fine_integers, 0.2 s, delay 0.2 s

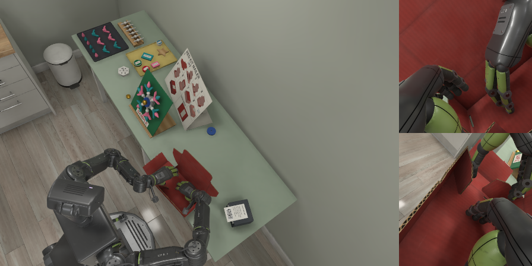R 479 -69 865, 1 2 -100, -16 99 2, 96, tips 16 -9 123, 22 106 124, 4 106 125, -13 107 122, -28 105 102. L 460 38 919, 38 -1 -93, -93 1 -38, 72, tips 14 0 123, 21 -87 126, 4 -87 125, -12 -87 122, -27 -90 109. Base. Camera 170 -390 2444, 34 33 -88, 82 -57 10
47942,-6869,86547,-2582,31236,357,9600,1644,-852,12252,2153,10563,12366,383,10640,12521,-1260,10659,12178,-2833,10467,10205,45993,3847,91905,-19961,20242,-3986,7198,1354,28,12336,2074,-8663,12576,383,-8678,12547,-1247,-8705,12161,-2742,-8959,10909,0,0,0

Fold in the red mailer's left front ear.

47967,-7193,85317,-2497,31312,-306,9598,1543,-756,12251,2146,10496,12416,184,10037,12721,-1254,10693,12187,-2797,10446,10224,45656,2731,91794,-20473,20133,-3518,5592,1561,-1509,12434,2074,-8163,12476,384,-8375,12449,-1244,-8704,12160,-2728,-8944,10928,-2,-5,-1
